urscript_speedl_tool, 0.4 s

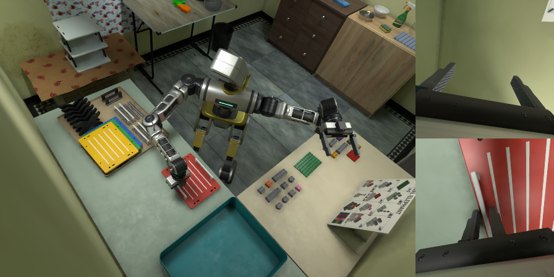R -1 1225 566, 0 100 0, 76 0 65, 20. L 621 786 540, 9 17 -98, 100 0 9, 110. Base. Camera 1268, 10 81 58, 99 -12 0

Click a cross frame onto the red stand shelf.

speedl(in_tool([0.110, -0.024, -0.123, 0.00, 0.00, 0.14]), a=5) # right
rq_move(209) # right
speedl(in_tool([0.000, 0.000, 0.000, 0.00, 0.00, 0.00]), a=5) # left
rq_move(0) # left
set_base([0.000, 0.000, 0.000])
